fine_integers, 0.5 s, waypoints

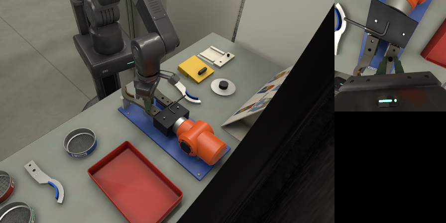R 546 -32 101, 0 0 -100, 68 -73 0, 20. Base. Camera 1059 -277 723, -55 34 -76, 51 86 2
54588,-3237,10147,-29226,-11509,66,2005,0,0,0

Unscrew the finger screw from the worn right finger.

54649,-3193,10210,-31135,-4441,-17,2005,0,0,0
